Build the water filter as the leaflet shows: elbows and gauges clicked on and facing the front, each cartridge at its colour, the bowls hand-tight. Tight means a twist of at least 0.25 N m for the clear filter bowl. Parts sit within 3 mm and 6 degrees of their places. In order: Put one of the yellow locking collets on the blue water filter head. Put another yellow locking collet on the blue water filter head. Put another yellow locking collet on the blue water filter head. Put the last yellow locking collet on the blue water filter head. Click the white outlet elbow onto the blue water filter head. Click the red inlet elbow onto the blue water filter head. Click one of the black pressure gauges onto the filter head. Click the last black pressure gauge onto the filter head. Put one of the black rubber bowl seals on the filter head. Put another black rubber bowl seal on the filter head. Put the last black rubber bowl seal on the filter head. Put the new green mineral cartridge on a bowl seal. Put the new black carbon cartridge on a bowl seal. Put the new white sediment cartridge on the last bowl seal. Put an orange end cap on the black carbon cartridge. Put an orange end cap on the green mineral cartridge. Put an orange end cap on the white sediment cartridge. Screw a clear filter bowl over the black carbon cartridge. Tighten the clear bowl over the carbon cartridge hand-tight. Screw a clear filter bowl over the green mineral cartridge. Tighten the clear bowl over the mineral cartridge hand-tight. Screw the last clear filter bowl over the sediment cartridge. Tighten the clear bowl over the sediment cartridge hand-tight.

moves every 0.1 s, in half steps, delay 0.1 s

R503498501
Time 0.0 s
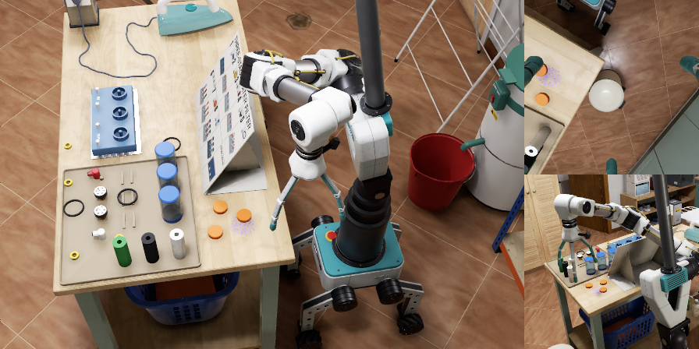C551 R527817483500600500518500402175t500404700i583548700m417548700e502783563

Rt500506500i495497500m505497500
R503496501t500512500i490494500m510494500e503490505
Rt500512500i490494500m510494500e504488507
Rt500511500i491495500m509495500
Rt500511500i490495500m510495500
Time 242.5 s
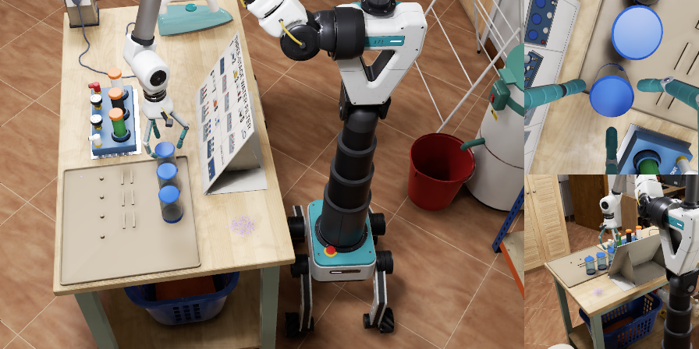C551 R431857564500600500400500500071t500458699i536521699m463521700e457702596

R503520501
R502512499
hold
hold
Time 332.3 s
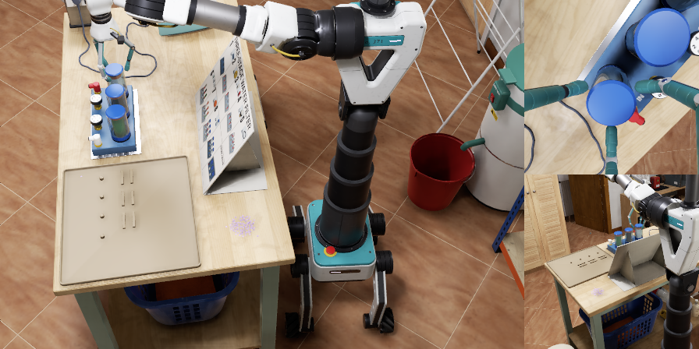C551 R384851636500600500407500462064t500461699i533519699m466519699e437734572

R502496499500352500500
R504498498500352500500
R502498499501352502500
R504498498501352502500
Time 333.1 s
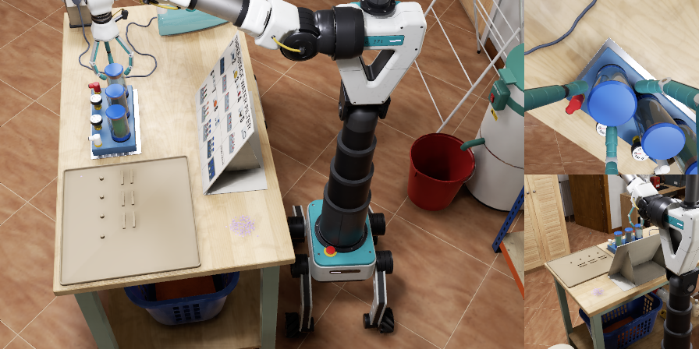C551 R384851637500600500544500410065t500461699i534519699m466519699e440725582

R502496499501354502500
R504496498500352500500
R504498498500352500500
R503498501500360500500
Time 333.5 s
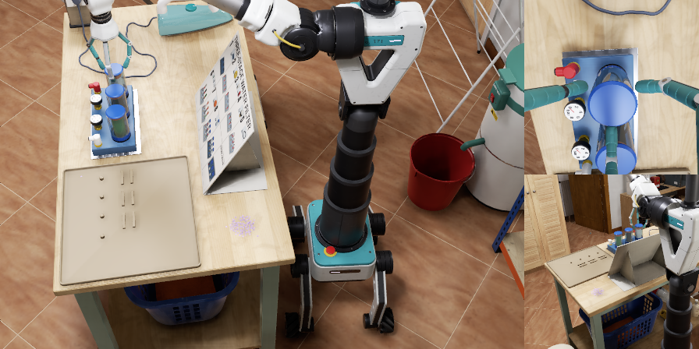C551 R384851636500600500595500470065t500461699i534519699m466519699e442721590

R503498501501398502500
R504498500501442502500
R504496498
hold
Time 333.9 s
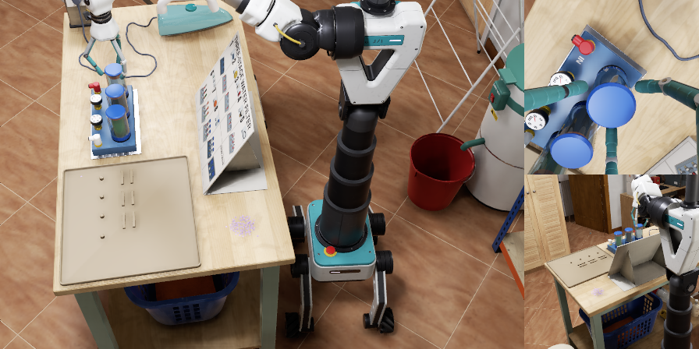C551 R384851637500600500595500532065t500461699i534519699m466519699e445718598

hold
hold
Rt500504500i496498500m504498500
hold
Rt500505500i496498500m504498500
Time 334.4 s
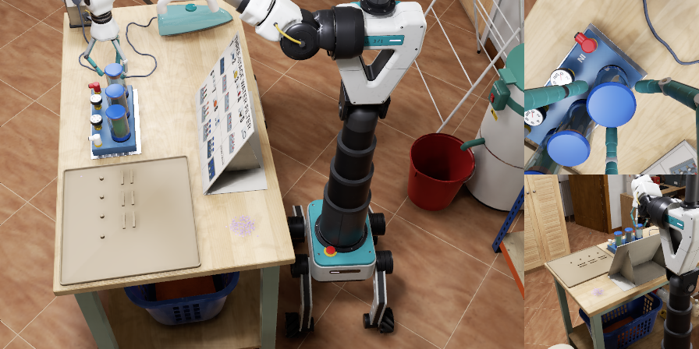C551 R384851637500600500594500535063t500462699i533519699m467519699e445718598

Rt500504500i496498500m499500500
Rt500504500i496498500m499500500
Rt500500501i500499500m501500500
Rt500506499i493495498m509495498
Rt500513497i485491496m517490496
Rt500518495i479488494m522487494
Ri479488494
R504496498500524500500t500516496
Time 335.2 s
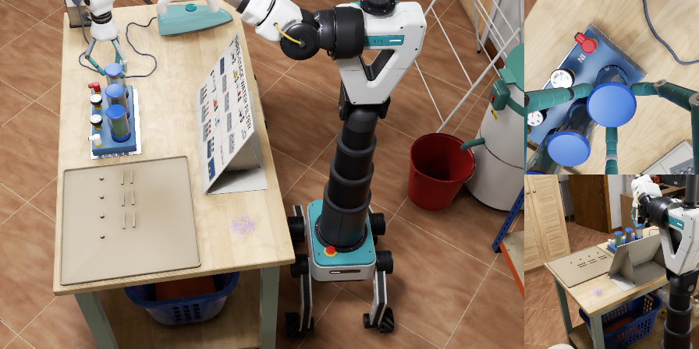C551 R384851637500600500594500534053t500468699i528516699m470517699e445718598

R504496498500568500500t500515496
R504496498500608500500
R504496498500634500500
R504496498500644500500
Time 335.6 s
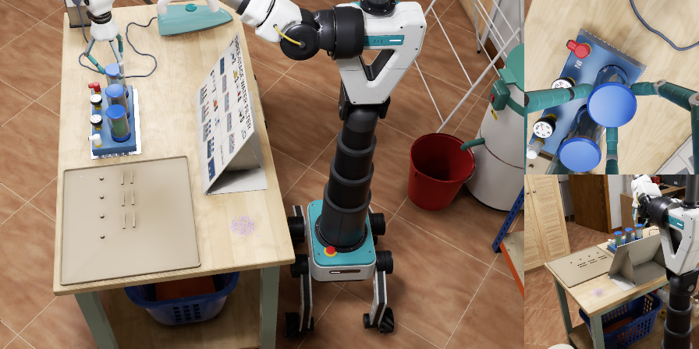C551 R384851637500600500600500507052t500469699i528516699m471518699e444719595

R504496498500646500500
R504496498500648500500
R504496498501648502500
R504496498501648502500
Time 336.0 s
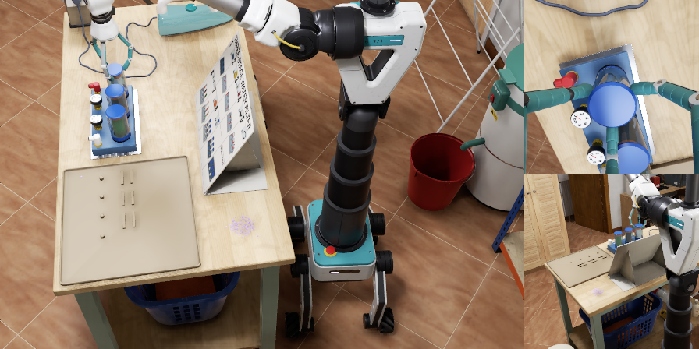C551 R384851637500600500575499434052t500469699i528516699m471518699e441723586

R503496496501648502500i478489494m519486495
R501496497500648500500
R501496497500648500500
R502496499500648500500
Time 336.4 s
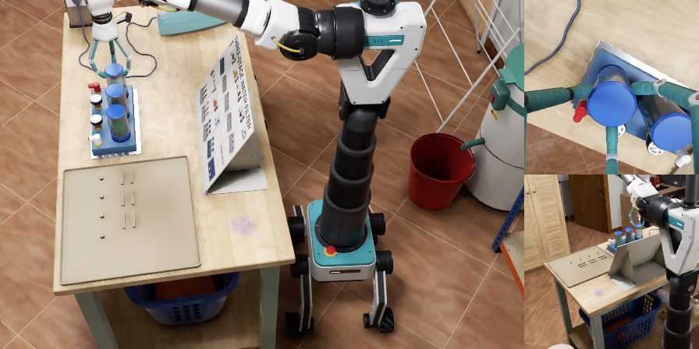C551 R385851637500600500503500400052t500468699i529515699m471517699e439727579

R502496499500648500500
R502496499500648500500
R500496500500648500500
R500496500500648500500
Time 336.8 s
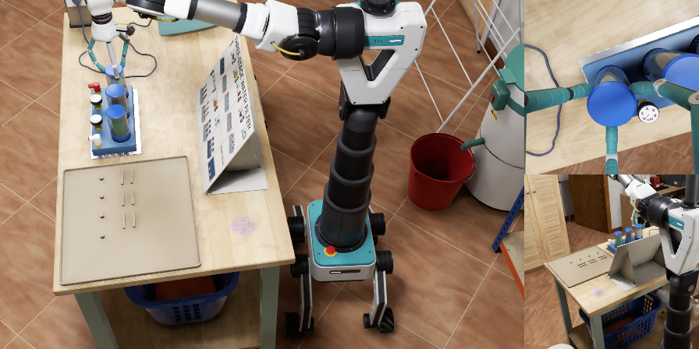C551 R385851636500600500429500430052t500468699i529515699m471517699e437732574

R500496500502648499500
R502496499502648499500
R502496499502648499500
R503496501501648502500
